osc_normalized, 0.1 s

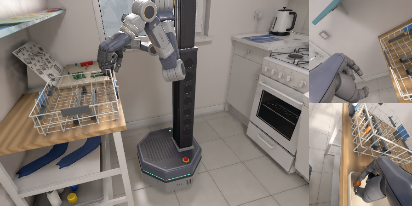R 353 -160 845, 0 0 -100, 48 88 0, 1, tips 15 34 124, 16 58 125, 6 44 72, -10 40 63, -21 39 57. L 345 421 1097, 17 0 -98, -95 -26 -17, 17, tips 15 -24 124, 15 -69 125, 6 -43 75, -10 -41 66, -21 -40 59. Base. Camera 339 1112 1328, -19 -85 -50, -97 25 -6

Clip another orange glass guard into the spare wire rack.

[-0.006, 0.001, 0.011, 0.000, 0.000, 0.000, 1.00, 0.000, 0.000, 0.000, 0.000, 0.000, 0.000, 0.000, 0.000, -0.008, 0.000, 0.000, -0.014, 0.001, 0.006, -0.005, 0.000, 0.000, 0.000, 0.000, 0.000, 0.000, 0.65, 0.000, 0.000, 0.000, 0.000, 0.000, 0.000, 0.000, 0.000, 0.000, 0.000, 0.000, 0.000, 0.000, 0.000, 0.000, 0.000, 0.000, 0.000]
